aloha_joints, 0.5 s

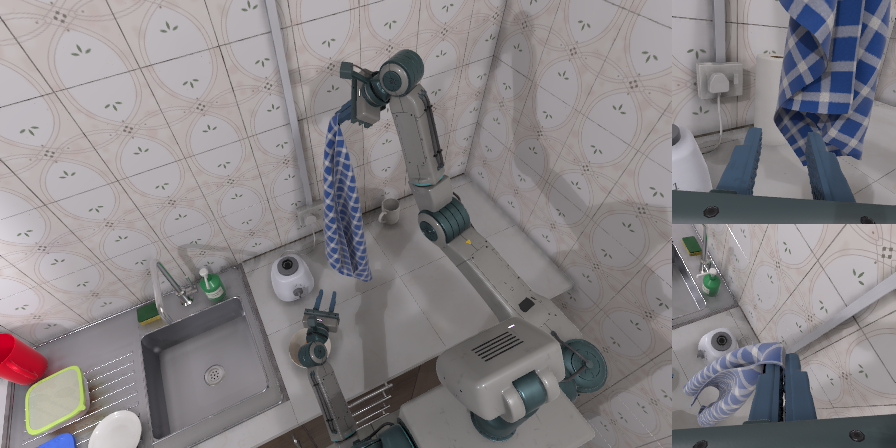R joints 108 -12 51 21 -113 -42, 714 -14 1679, 59 41 -70, 80 -43 42, 2. L joints 3 1 112 57 -44 -48, 619 124 1077, 81 -58 -4, -58 -81 0, 34. Torso joints 857. Camera -10 277 2236, 60 -20 -77, -41 -91 -8
[0.059, 0.016, 1.962, 0.997, -0.770, -0.845, 0.31, 1.883, -0.218, 0.895, 0.358, -1.973, -0.726, 0.02, 0.857]

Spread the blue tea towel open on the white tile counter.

[0.059, 0.016, 1.963, 0.997, -0.770, -0.845, 0.31, 1.901, -0.218, 0.860, 0.330, -1.970, -0.539, 0.00, 0.857]
